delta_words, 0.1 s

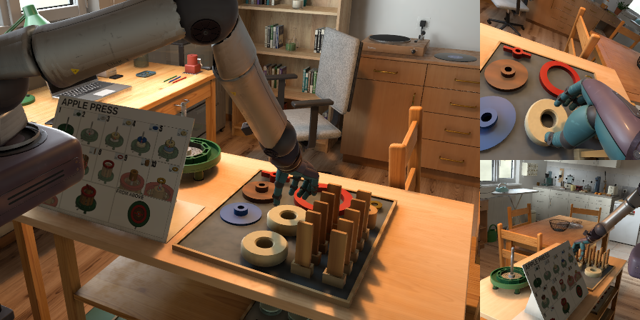R 120 553 1018, -13 98 16, 71 -2 71, 52, tips 15 8 125, 21 70 128, 4 80 126, -12 79 122, -27 93 108. Base. Camera 651, 0 41 91, 100 -1 0

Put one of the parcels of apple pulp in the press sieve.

R right 5 down 4 away 7 ccw 4 open 44t500475495i500541493m500533495r500533496l499518490 B500500500
